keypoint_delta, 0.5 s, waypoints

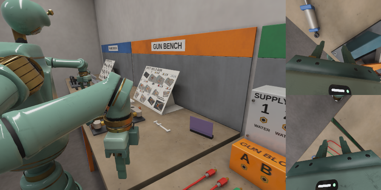R -68 306 341, 0 100 0, 9 0 100, 39. L -481 323 1229, 0 100 0, 92 0 -39, 56. Base. Camera 1287, -2 30 95, 100 6 0

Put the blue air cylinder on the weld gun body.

R500500500500500500500500500 L434525581505501527493500476 B500500500
